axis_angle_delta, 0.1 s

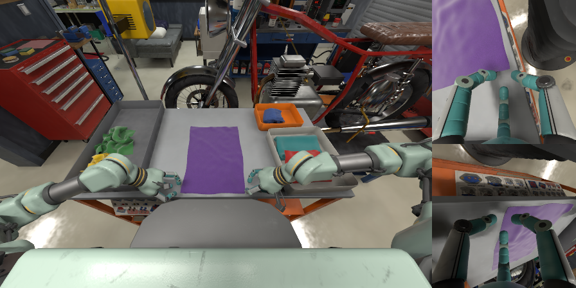R 321 -144 922, 13 41 -90, 34 84 43, 30, tips 0 -23 147, 20 12 147, -20 11 147. L 317 171 923, 14 -47 -87, -98 -17 -6, 30, tips 0 23 146, 20 -12 146, -20 -12 147. Base. Head 0 52. Camera 99 0 1487, 61 0 -79, 0 -100 0

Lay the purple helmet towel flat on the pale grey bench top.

right position: 0.5 -1.2 2.0; rotation: -0.35 0.73 -0.58 8.6; gripper: 3.0; thumb: 0.0 0.0 0.0; index: -0.1 0.0 0.0; middle: 0.0 0.0 0.0
left position: 0.6 1.1 2.1; rotation: 0.81 0.27 -0.51 6.8; gripper: 3.0; thumb: 0.0 0.1 0.0; index: 0.0 0.0 0.0; middle: -0.1 0.0 0.0
base: 0.0 0.0 0.0
head: -0.1 0.0
